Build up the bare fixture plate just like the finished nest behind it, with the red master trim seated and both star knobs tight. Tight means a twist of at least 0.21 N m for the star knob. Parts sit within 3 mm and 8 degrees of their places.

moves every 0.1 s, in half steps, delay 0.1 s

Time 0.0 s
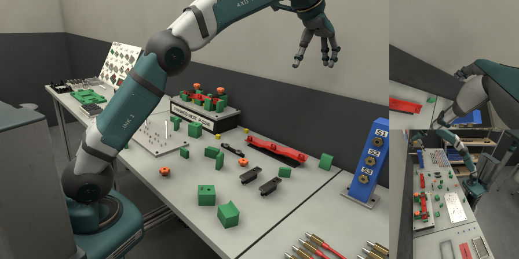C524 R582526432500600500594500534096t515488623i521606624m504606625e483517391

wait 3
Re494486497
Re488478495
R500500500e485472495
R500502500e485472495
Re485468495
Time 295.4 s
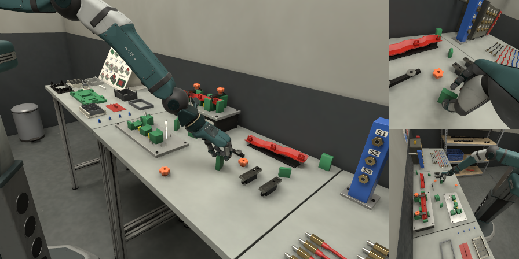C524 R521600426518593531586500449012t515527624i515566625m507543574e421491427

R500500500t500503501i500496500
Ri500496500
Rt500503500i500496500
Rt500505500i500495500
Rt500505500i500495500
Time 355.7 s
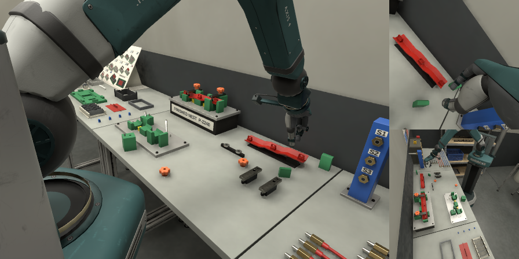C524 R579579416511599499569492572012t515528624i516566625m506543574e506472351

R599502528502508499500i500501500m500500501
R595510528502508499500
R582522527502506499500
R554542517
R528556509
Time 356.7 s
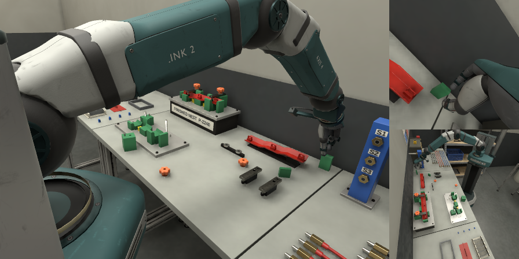C524 R604592424511599500574492567014t515526624i515567625m506543575e518498356

hold
hold
hold
R506502506
R512504514503502501500
R517508518
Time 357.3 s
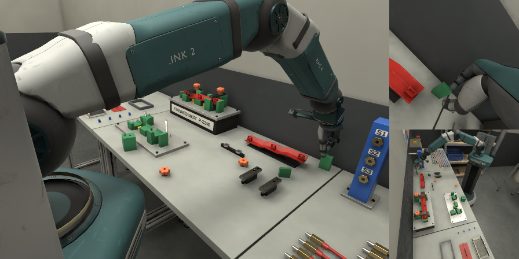C524 R605592424511599500574491567014t515526624i515567625m506543575e519500356

R517508518
R516508516
R512508514
R510508510
R508506507
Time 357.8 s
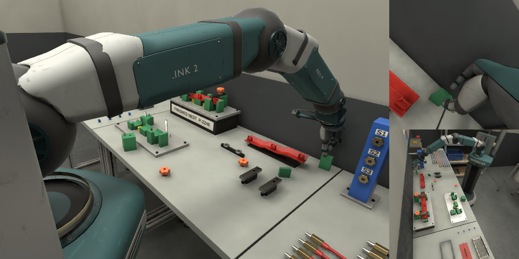C524 R609595429511599501575491566014t515526624i515567625m506543575e520509358

hold
hold
hold
hold
R500504500
R500510500
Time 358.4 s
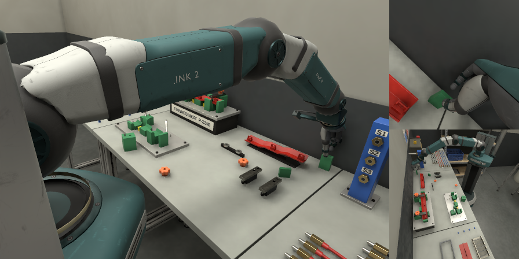C524 R610595429511599501575491566014t515526624i515567625m506543575e520510358

R499514498
R499512498
R501512497
R501512497
R502512499
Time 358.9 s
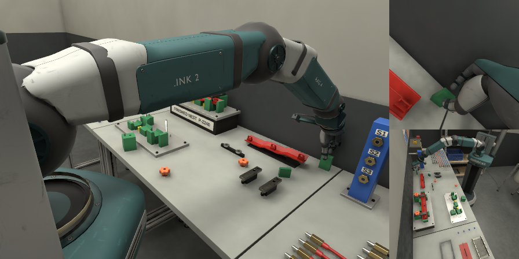C524 R610598429511599501575491566014t515526624i515567625m506543575e521512358

R500512500
R500510500
R500506500
hold
hold
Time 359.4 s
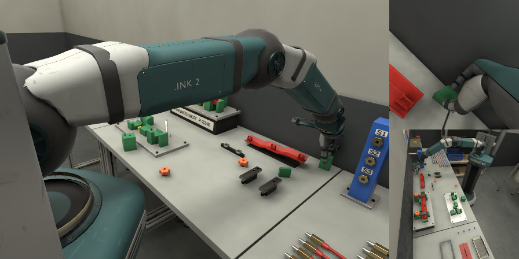C524 R610601429511599501575491566014t515526624i515567625m506543575e521514358

hold
R498502501500498500500t500501500
R497502502t500505499i500495499m500500498
Rt500504500i500496500m499500500
R500500500500500500500t500504500i500496500
Ri500497501m500500501
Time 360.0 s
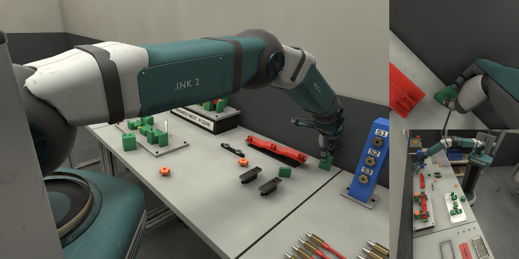C524 R610601429511599501574491566007t515531624i516563625m506543574e521514358

Rt500503500i500496500
Ri500495500
Rt500503500i501494500
Rt500503500
Ri501497499
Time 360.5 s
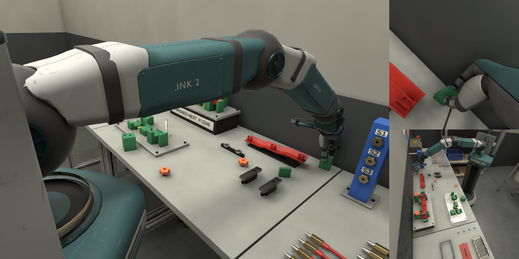C524 R610601429511599501574491566003t516533624i516559626m506543574e521514358

Rt500508498i501492497m500500497
Rt501513495i502487494
Rt501513495m500500497
Rt501515495i502486495m500500497
Rm500500497
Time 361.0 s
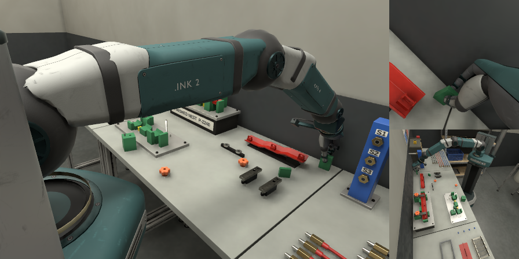C524 R610601429511599501574491566001t515534624i516557625m506544571e521514358

Rt502514496m500500497
Rm500500497
hold
Rm500500497
hold
Rm500500497
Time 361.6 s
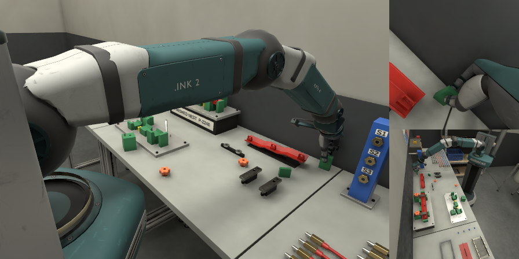C524 R610601429511599501574491566001t515534624i516557625m507544565e521514358

hold
R500498500
R498494501m500501498
R497488499
R495470496
R492450493
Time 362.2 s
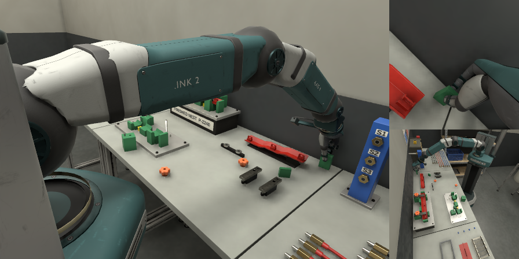C524 R609598429511599501574491566002t515534624i516557625m507545563e520511358

R484426488
R474412478
R456420460
R438442441499502503500
R428464431
